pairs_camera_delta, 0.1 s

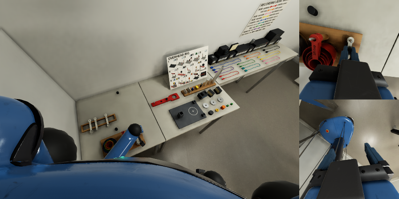R 230 419 626, 0 53 85, 98 18 -11, 94. L -102 238 874, -9 31 95, 92 -33 20, 12. Base. Head 12 58. Camera 927, 0 -53 -85

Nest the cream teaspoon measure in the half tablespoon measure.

R: position x=+0 y=+0 z=+0 | L: position x=+0 y=+0 z=+0 rotation rx=+0.1 ry=+0.1 rz=+0.0 grip=+15 | base forward=+0 left=+0 turn_left=+0.0
